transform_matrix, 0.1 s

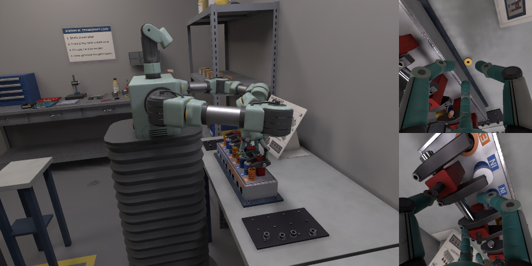R 422 -110 144, 15 -1 -99, -49 87 -8, 76, tips 0 -54 146, 27 15 147, -47 27 146. L 516 81 142, -1 0 -100, 100 5 -1, 41, tips 0 28 146, 25 -14 146, -25 -14 147. Base. Camera 34 -1056 625, 15 93 -34, 98 -18 -6
right matrix: -0.862 -0.485 0.145 0.422 -0.491 0.871 -0.006 -0.110 -0.123 -0.077 -0.989 0.144; gripper: 0.076; thumb: 0.000 -0.054 0.146; index: 0.027 0.015 0.147; middle: -0.047 0.027 0.146
left matrix: -0.054 0.999 -0.007 0.516 0.999 0.054 0.003 0.081 0.003 -0.006 -1.000 0.142; gripper: 0.041; thumb: 0.000 0.028 0.146; index: 0.025 -0.014 0.146; middle: -0.025 -0.014 0.147
base: 0.000 0.000 0.000

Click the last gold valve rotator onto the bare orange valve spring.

right matrix: -0.863 -0.484 0.145 0.422 -0.490 0.872 -0.007 -0.110 -0.123 -0.077 -0.989 0.144; gripper: 0.073; thumb: 0.000 -0.053 0.146; index: 0.023 0.013 0.147; middle: -0.046 0.026 0.146
left matrix: -0.006 1.000 -0.002 0.515 1.000 0.006 -0.003 0.050 -0.003 -0.002 -1.000 0.095; thumb: 0.000 0.027 0.146; index: 0.024 -0.014 0.146
